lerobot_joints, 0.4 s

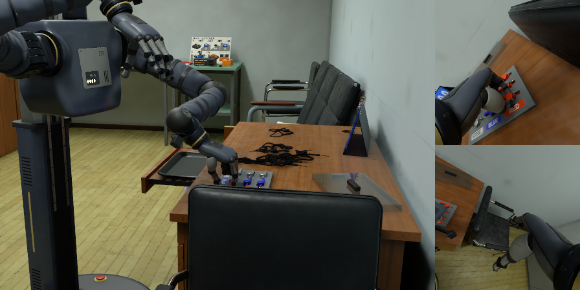R joints 114 63 -83 123 -98 89 -120, 471 -237 1116, 0 0 -100, 100 0 0, 96, tips 15 -12 123, 21 106 124, 4 106 125, -13 107 122, -28 104 102. L joints 63 15 -90 97 18 -98 93, 544 25 793, 12 16 -98, -96 -23 -16, 7, tips 15 -30 124, 16 -59 125, 6 -45 64, -10 -42 57, -22 -41 52. Torso joints 642. Base. Camera 1122 -1148 1234, -45 86 -24, 89 46 1
{"right_j1.pos": 114.1, "right_j2.pos": 62.7, "right_j3.pos": -83.4, "right_j4.pos": 122.7, "right_j5.pos": -97.6, "right_j6.pos": 89.1, "right_j7.pos": -120.2, "right_grip.pos": 100, "right_thumb_x.pos": 15.0, "right_thumb_y.pos": -12.0, "right_thumb_z.pos": 123.1, "right_index_x.pos": 21.1, "right_index_y.pos": 105.7, "right_index_z.pos": 124.2, "right_middle_x.pos": 4.0, "right_middle_y.pos": 106.2, "right_middle_z.pos": 125.3, "right_ring_x.pos": -12.5, "right_ring_y.pos": 106.7, "right_ring_z.pos": 121.6, "right_little_x.pos": -28.2, "right_little_y.pos": 104.4, "right_little_z.pos": 102.2, "left_j1.pos": 63.0, "left_j2.pos": 14.6, "left_j3.pos": -89.6, "left_j4.pos": 96.8, "left_j5.pos": 18.0, "left_j6.pos": -98.2, "left_j7.pos": 92.5, "left_grip.pos": 7, "left_thumb_x.pos": 15.2, "left_thumb_y.pos": -30.0, "left_thumb_z.pos": 124.4, "left_index_x.pos": 15.6, "left_index_y.pos": -59.3, "left_index_z.pos": 125.4, "left_middle_x.pos": 6.4, "left_middle_y.pos": -44.8, "left_middle_z.pos": 64.2, "left_ring_x.pos": -10.2, "left_ring_y.pos": -42.5, "left_ring_z.pos": 57.3, "left_little_x.pos": -21.7, "left_little_y.pos": -41.0, "left_little_z.pos": 52.1, "t1.pos": 641.9, "forward.pos": 0.0, "left.pos": 0.0, "turn_left.pos": 0.0}

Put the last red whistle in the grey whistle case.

{"right_j1.pos": 114.1, "right_j2.pos": 62.7, "right_j3.pos": -83.4, "right_j4.pos": 122.7, "right_j5.pos": -97.6, "right_j6.pos": 89.1, "right_j7.pos": -120.2, "right_grip.pos": 100, "right_thumb_x.pos": 14.9, "right_thumb_y.pos": -11.9, "right_thumb_z.pos": 123.1, "right_index_x.pos": 21.1, "right_index_y.pos": 105.6, "right_index_z.pos": 124.3, "right_middle_x.pos": 3.9, "right_middle_y.pos": 106.2, "right_middle_z.pos": 125.3, "right_ring_x.pos": -12.6, "right_ring_y.pos": 106.7, "right_ring_z.pos": 121.6, "right_little_x.pos": -28.2, "right_little_y.pos": 104.3, "right_little_z.pos": 102.2, "left_j1.pos": 61.6, "left_j2.pos": 18.1, "left_j3.pos": -84.9, "left_j4.pos": 97.0, "left_j5.pos": 23.4, "left_j6.pos": -92.3, "left_j7.pos": 91.1, "left_grip.pos": 0, "left_thumb_x.pos": 15.8, "left_thumb_y.pos": -37.7, "left_thumb_z.pos": 122.3, "left_index_x.pos": 16.6, "left_index_y.pos": -51.1, "left_index_z.pos": 122.7, "left_middle_x.pos": 6.3, "left_middle_y.pos": -44.8, "left_middle_z.pos": 64.1, "left_ring_x.pos": -10.5, "left_ring_y.pos": -41.9, "left_ring_z.pos": 57.1, "left_little_x.pos": -21.3, "left_little_y.pos": -41.0, "left_little_z.pos": 52.0, "t1.pos": 641.9, "forward.pos": 0.2, "left.pos": 0.0, "turn_left.pos": 0.0}
